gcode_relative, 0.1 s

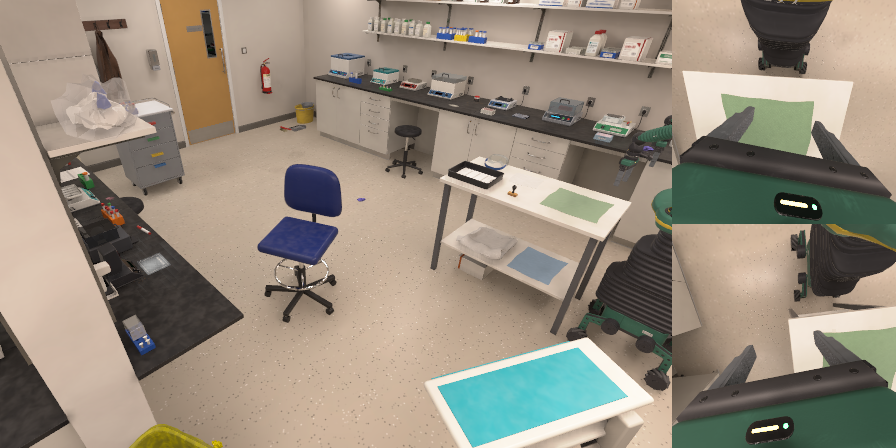R 322 -350 286, 0 0 -100, -14 99 0, 99. L 383 20 250, 0 1 -100, 14 99 1, 99. Base. Camera 2 2654 1261, 62 -57 -54, -68 -74 0

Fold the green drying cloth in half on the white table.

T1 G91 G1 X3.9 Y8.5 Z-10.9 A-0.1 B-0.2 C4.1 S91.8
T2 G91 G1 X0.6 Y5.1 Z-9.0 A0.0 B0.2 C-4.1 S91.8
M100 (base) 0.0 0.4 0.0
